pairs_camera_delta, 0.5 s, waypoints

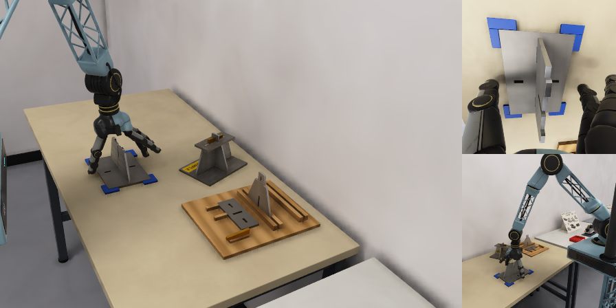R -367 18 1489, 4 85 53, 86 -29 41, 152, tips 0 -93 176, 30 122 159, 0 90 178, -30 123 158. Camera 1614, 6 -88 -48

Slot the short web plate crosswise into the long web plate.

position x=+11 y=-58 z=-35 grip=-1 thumb thumb_x=+0 thumb_y=+4 thumb_z=+0 index index_x=+0 index_y=+2 index_z=-1 middle middle_x=+0 middle_y=-3 middle_z=+0 ring ring_x=+0 ring_y=+2 ring_z=-1
